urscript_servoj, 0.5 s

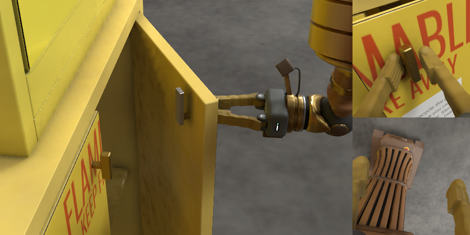R joints 116 22 70 104 111 76 -105, 426 -62 986, 0 0 -100, 0 -100 0, 100. L joints 77 -13 -9 60 -72 -90 -18, 447 377 756, -4 100 0, 100 4 0, 22. Torso joints 368. Camera -350 343 1289, 82 11 -57, 13 -99 0
servoj([2.0213, 0.3902, 1.2298, 1.8111, 1.9313, 1.3287, -1.8340]) # right
rq_move(0) # right
servoj([1.3433, -0.2236, -0.1519, 1.0392, -1.2643, -1.5711, -0.3065]) # left
rq_move(199) # left
set_torso([0.368])

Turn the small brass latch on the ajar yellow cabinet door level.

servoj([2.0203, 0.3889, 1.2296, 1.8082, 1.9315, 1.3291, -1.8356]) # right
servoj([1.3489, -0.2237, -0.1496, 1.0495, -1.2704, -1.5628, -0.3238]) # left
rq_move(236) # left
